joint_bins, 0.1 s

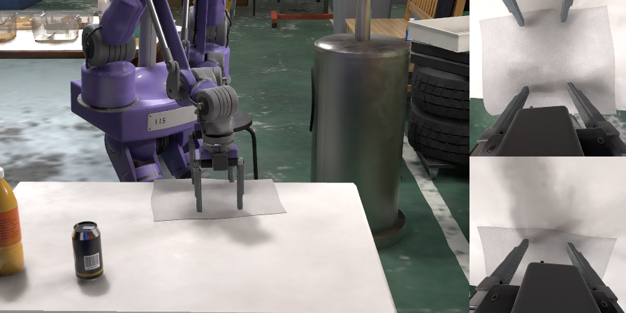R joints 9 40 137 1 82 27, 478 -258 720, 0 0 -100, -58 -81 0, 80. L joints -41 37 152 -7 64 6, 355 -168 722, 28 -20 -94, -58 -81 0, 80. Torso joints 285. Camera 1582 -1236 1387, -69 64 -35, 68 73 -1

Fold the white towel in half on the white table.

128 129 129 128 128 128 255 128 130 129 128 128 128 255 128
